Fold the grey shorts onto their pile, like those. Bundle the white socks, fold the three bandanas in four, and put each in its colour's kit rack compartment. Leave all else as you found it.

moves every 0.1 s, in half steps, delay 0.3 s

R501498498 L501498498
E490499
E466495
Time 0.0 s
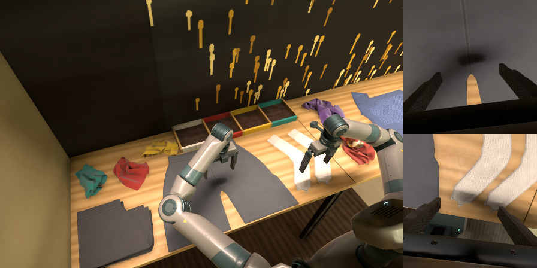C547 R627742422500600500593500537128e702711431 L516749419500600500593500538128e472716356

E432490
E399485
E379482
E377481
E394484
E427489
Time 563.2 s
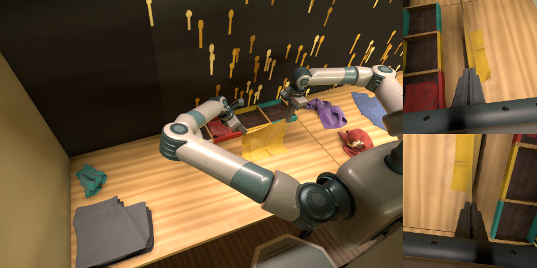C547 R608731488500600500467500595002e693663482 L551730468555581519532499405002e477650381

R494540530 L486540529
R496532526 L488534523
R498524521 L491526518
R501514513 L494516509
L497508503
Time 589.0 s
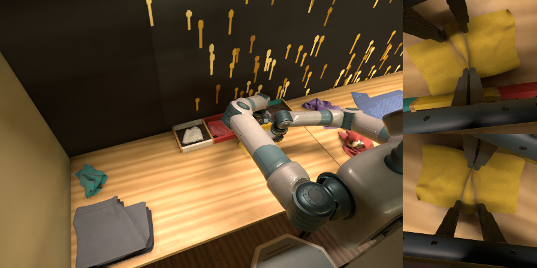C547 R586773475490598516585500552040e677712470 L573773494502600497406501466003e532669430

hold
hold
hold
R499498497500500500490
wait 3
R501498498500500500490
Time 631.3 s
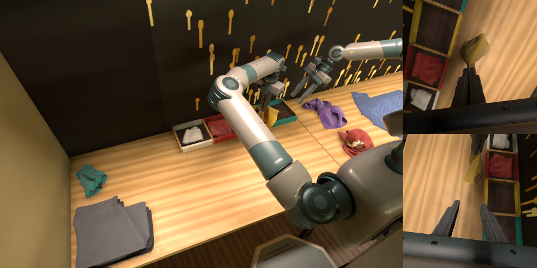C547 R613703497451586485471499596046e719623468 L573709484502600502572500430003e516633418

R465504490506498485500 L500516500503544499500
R471504491505498487500 L501514498503536499500
R478502491504498491500 L501510498501528498500
hold
hold
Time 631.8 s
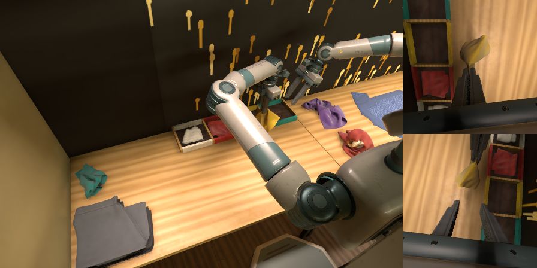C547 R605704496462591487468500595046e705618470 L573713485504600502542500409003e515638419

hold
hold
hold
hold
hold
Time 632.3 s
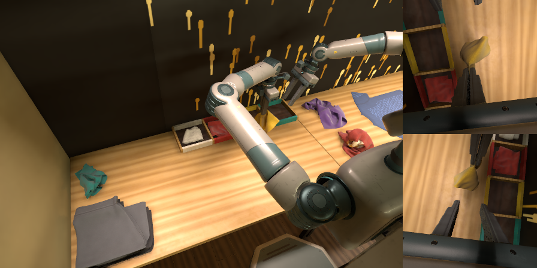C547 R603705495465593488467500594046e702617470 L573715485505600502533500406003e514639419

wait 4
R501498498497502503500 L499494497500504500500
R503496497493504506500 L497492497500508500500
R505494498488506513500 L497486497501514503500
R510494497483508517500 L494482498501518503500
R512494498478510521500 L493476497501522503500
R512494496475512524495 L491472496499524502500e504488500
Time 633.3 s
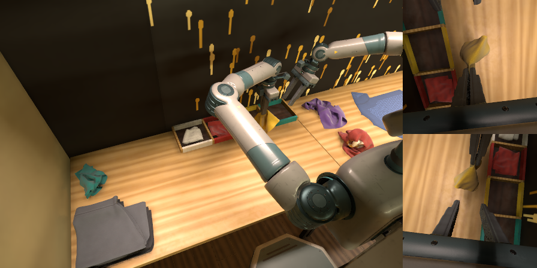C547 R603705495464592487468501595046e703618470 L573714485505600502532500405003e514639419

R510494496474512526500 L490470498499526502500
R510494496472512527500 L490468498499526504500
R509494495472512527500 L490468498500526504500
R509494495472512527500 L491468496500526504500
R509496495472512527500 L491470496501526503500
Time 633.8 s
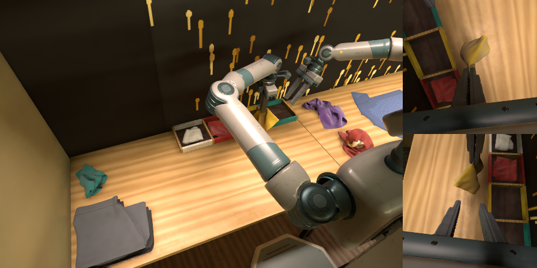C547 R605704495450584477474510596041e712626471 L572710485504600501518501402003e514637418

R507496494472512527500 L491470496499526502500
R503496493472512527500 L491468496499526502500
R503498493472512526500 L490468498499526504500
R503498493472512526500 L490468498500526504500
R501498492471510523500 L492470499501526503500
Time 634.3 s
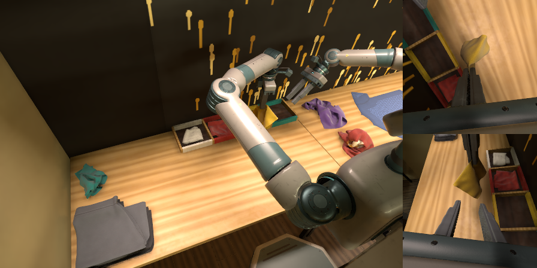C547 R607703495434568468478524595041e722639472 L570705485502600501501501400003e515635418

R501498492468508521500 L493470497501526503500
R497496490465504518500 L493470497500526500500
R497500490463502517500 L492468499500526500500e506488500
R497500492463500517500 L493468501500526500500e508488501
R496502490463500517500 L493468501500526500500e508488501
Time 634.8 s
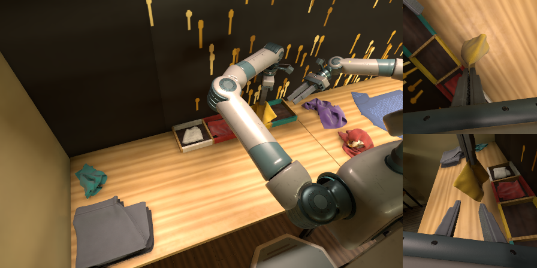C547 R608703494422549462480539590041e729651471 L569699485500600501483501401003e515633418

R496504490464500516500 L494470500500526500500
R494504487464500516500 L494468500500524500500
R491504485464500516500 L493468497500524500500
R490506487463500517500 L493468497500524500500
R488506487463500517500 L493468497500526500500
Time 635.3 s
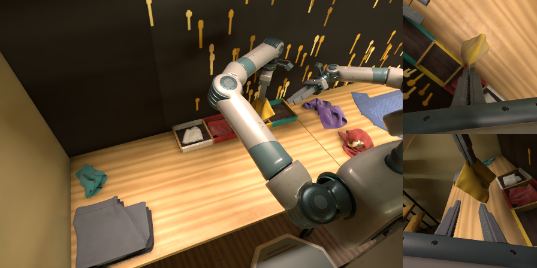C547 R607704492417529452475557578041e727662472 L568693485500600500466500406003e516630417

R490508487464500516500 L494468500500526500500
R488508487464500516500 L494468500500526500500
R488508487464500514500 L494470500500524500500
R486508488467500513493 L496472499500522500500
R487506488474500511500 L496478499500518500500
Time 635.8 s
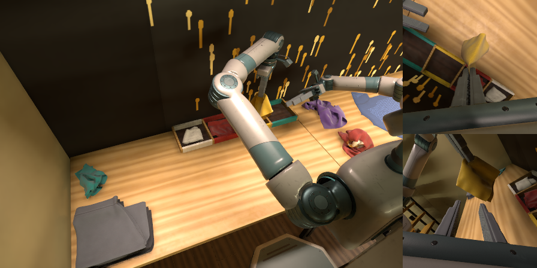C547 R606705490415507448468572561041e724672473 L567687486500600500450500413003e516628417

R489506491479502509500 L496484499500514500500
L497490497
L497494497
hold
hold
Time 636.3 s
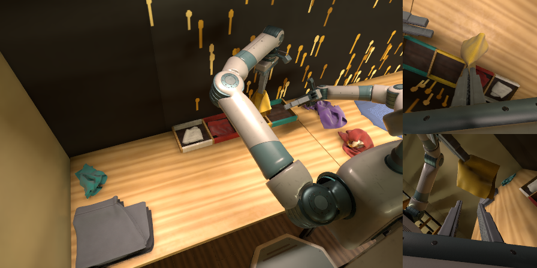C547 R603707489415488448461581545034e721683473 L566682486500600500438500422003e517627417

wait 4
R498498495
hold
hold
hold
R501494496504500500500
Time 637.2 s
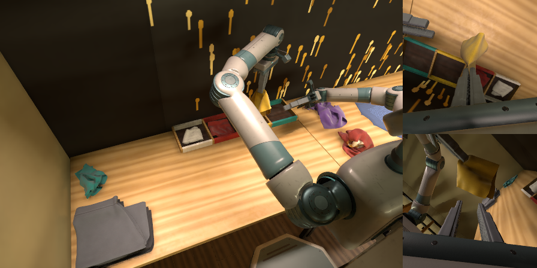C547 R603708488415486449461581543034e721683473 L566682486500600500437500422003e517627417

R506488496508502497500 L499500497500498500500
R510482496516506493500 L499502497500494500500
R515476495521508491500 L500502496500492500500
R517474496527510487500 L501504496502488501500
R517472496529512486500 L501504496502488501500e504498501
R517472496532512485500 L500506496502486501500
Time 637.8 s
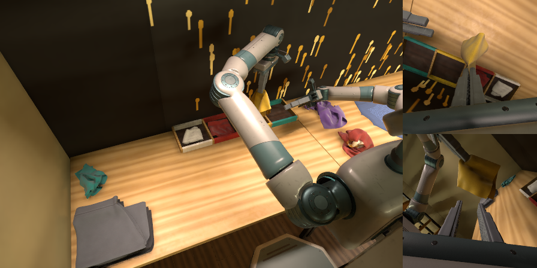C547 R604706488414490450463580548034e723681472 L566682486500600500439500421003e517627417

R515474495532512485504 L500506496500486500500
R513474494532512485500 L500506496501486498500
R511478494532512485500 L501508498501488498500
R509480495534512486500 L501510498500488500500
R507482494534512486500 L503510497500488500500
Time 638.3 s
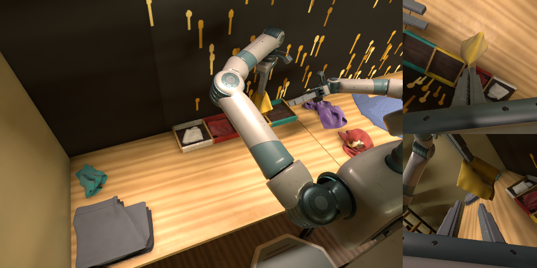C547 R607701488410508456474571565038e733671469 L566683486499600501446500416003e517626416

R506484496534512486500 L503510497500486500500
R504486495532512485500 L504510495500486500500
R501488496532512485500 L501510496500486500500
R500492496531512482504e508442490 L500510496500484500500
R497496497530510480500e500436494 L500512496500478500500
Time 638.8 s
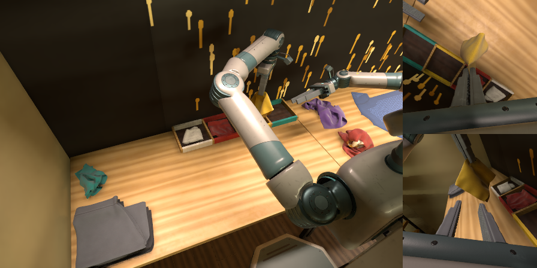C547 R609698487409525468487557581038e740661465 L567686486500600500453500411003e517627417

R495496496527506476500 L501512496500472500500
R493498495523504475500 L503514497500466500500
R490498494522502472500 L505514498501464498500
R486498492520504471500 L507516499501462498500e507502505
R484498491520504471500 L508518497500462500500
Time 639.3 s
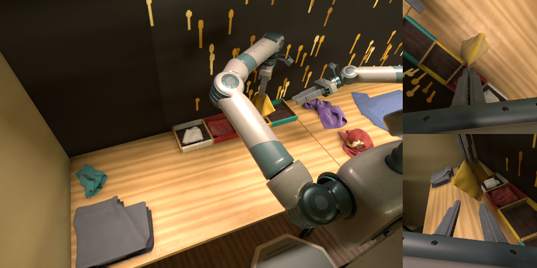C547 R609697487411542480499540592042e743650462 L567688486500600500466500406003e517628417

R481500488520504471500 L506518496500462500500
R478502489522502472500 L508518497500462500500
R475504488522502472500 L508520497502462501500
R470504488523502470500 L508522497500462500500
R468506487523504470500 L508524497500462500500
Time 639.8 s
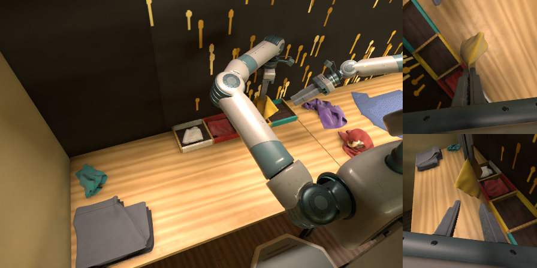C547 R606698486420560489507527596042e736632463 L569692486500600500491500400003e518628417

R466508488522504472500 L508524497501462498500
R468510489519504473500 L509522495501464498500e505504504
R470510490519504475506e384412477 L509520495501468498500
R473508491515502480500e403438483 L510516497500474500500
R478506491513502484500e426462490 L507514499500480500500
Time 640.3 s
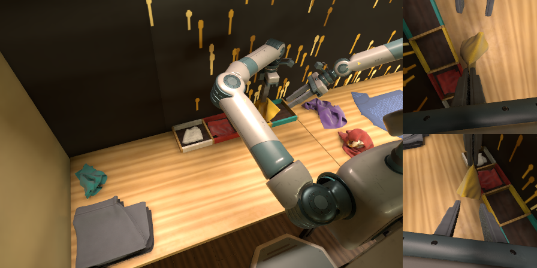C547 R600699484433574500513511599042e718608461 L570697486500600500517500402003e518630418

Re454482497 L505508498
hold
hold
L501498498502498501500
hold
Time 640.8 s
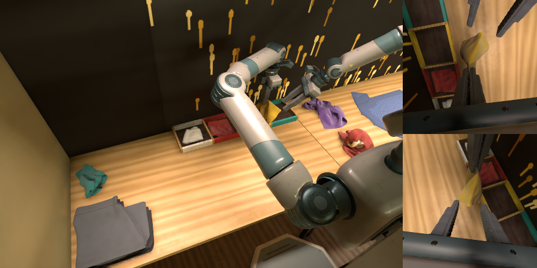C547 R596701483442581508515500599048e701595457 L572700486500600500532500405003e519630419

hold
hold
hold
hold
hold
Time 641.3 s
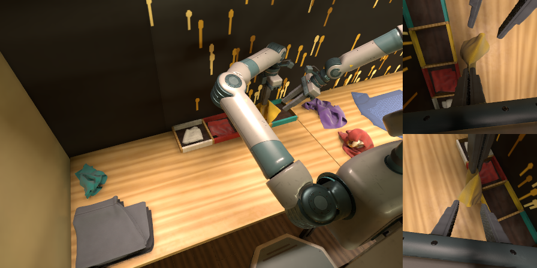C547 R596701483443581509515500599048e700594456 L572700486500600501533501406003e519630419

L501494496
L506490496
L510484496
L515480495
L519474495
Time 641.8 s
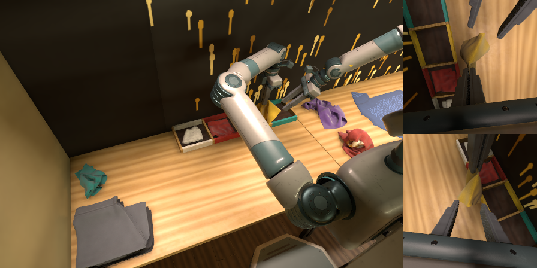C547 R596701483443581509515500599048e700594456 L572700486500600501533501406003e519629419

R499498497 L521470496
L521466496
L521466496
L521470496
R499498497500500500506 L521474496
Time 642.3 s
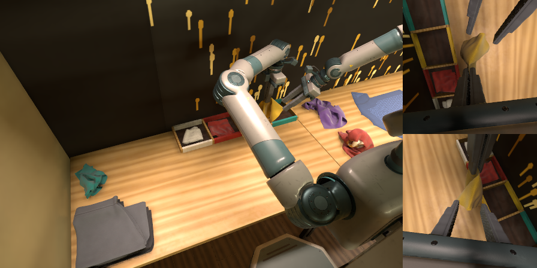C547 R596701483443581509515500599048e700594456 L576695486500600501533501406003e522627419

L517478496
L512482496
L506486496
L504492495
hold
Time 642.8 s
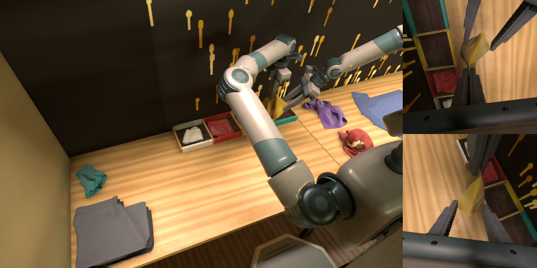C547 R596701483443581508515500599054e700595456 L579691486500600501533501406003e524625420

hold
L499498497
hold
hold
hold
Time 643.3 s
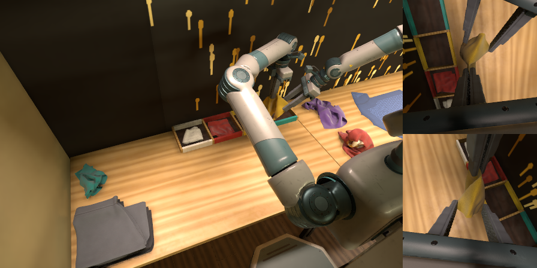C547 R596701483443581508515500599054e700595456 L580690486500600501533501406003e525624420

hold
hold
hold
hold
hold
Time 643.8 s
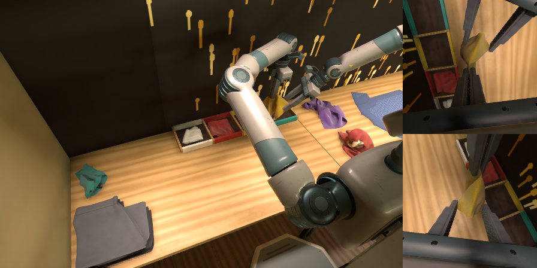C547 R596701483443581508515500599054e700595456 L580690486500600501533501406003e525624420

R500498496500500500485
hold
hold
hold
R499498497500500500490
R499498497500500500490
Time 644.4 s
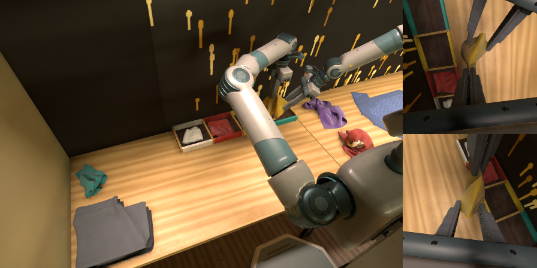C547 R596701483443581508515500599039e700595456 L580690486500600501533501406003e525624420

R499498497500500500496
hold
hold
hold
R499498497500500500490
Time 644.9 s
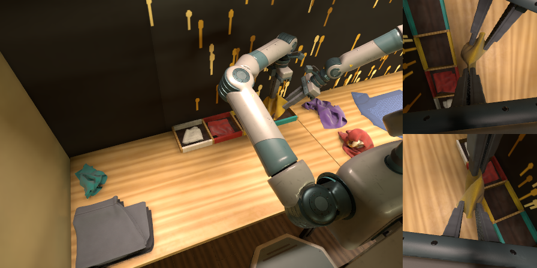C547 R596701483443581508515501599025e700595457 L580690486500600501533501406003e525624420

R499500497500500500490
R499500497500500500497
hold
R500498496
hold
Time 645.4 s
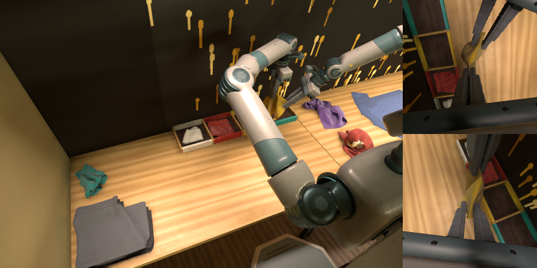C547 R596701483443581508515501599012e700595457 L580690486500600501533501406003e525624420

R500498496503500499494
R499498497503500499494
R499498497500500500495
R499498497500500500500
hold
hold
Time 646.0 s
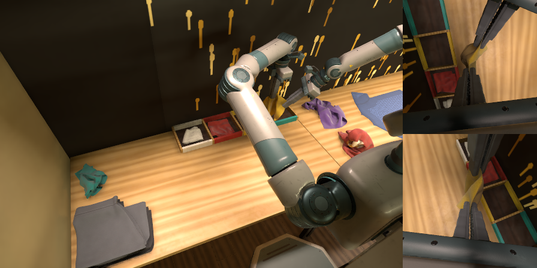C547 R596701483443582509515500599003e699594456 L580690486500600501533501406003e525624420

hold
hold
hold
hold
hold
hold
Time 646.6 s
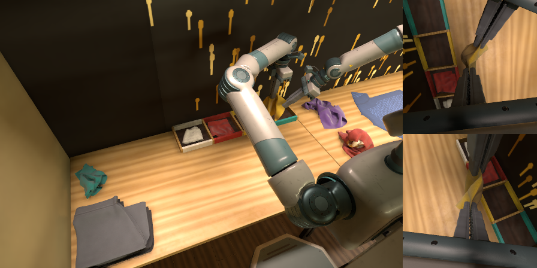C547 R596701483443582508515500599003e699594456 L580690486500600501533501406003e525624420

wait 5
R500500500501496498500 L497504497
R500502504502492494500 L496510499
R500506511502488490500 L492520499503500499500
R502512516502484486500 L490528503
R503518519502480484500 L488536502505500498500
R502522522503476482500 L488544502507500499500e483522500
R502526522504474480500 L488550502507500499500e481524499
R500528522505472478500 L488552502507500499500
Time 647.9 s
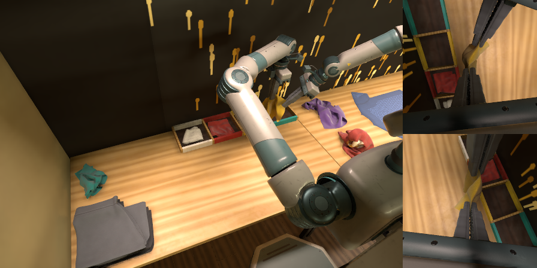C547 R596702485446584506509499600003e700598459 L579692486500600502533501406003e524626420

R500530522506474479500 L486554503507500499500
R500534522508476480500 L485554505507500499500
R498536521509480482500 L487558506508500501500
R496538520512484486500 L489558506508500501500
R496542520514488486500 L491560507510500502500
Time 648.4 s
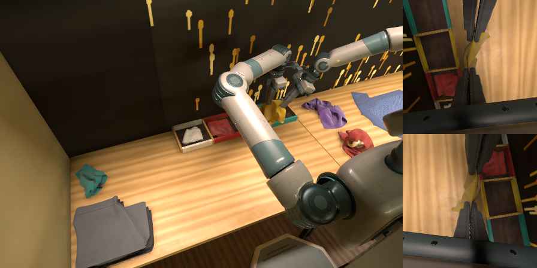C547 R596707490457590499492497600003e697606465 L577702487501600506533505406003e520630419

R496546520516490487500 L491562507510500502500e490530503
R497550518516490487500 L490562509510500502500
R498554516515490489500 L488566508510500502500
R497558518515490489500e451526515 L489570506510500502500
R496560520515490489500e458536520 L491572507510500502500
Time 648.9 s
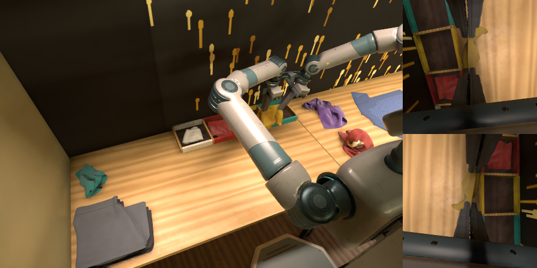C547 R596715494467594502480491598003e687608467 L575714489500599511533510406003e517637420

R497560518515490489500e465546523 L491572507509500504500
R498558514515492489500e471550523 L491566507507500503500
R500550511512494492500e478548521 L491556505507500503500
R501538509509494493500e484542519 L492542503
R500522504e490528513 L494524500
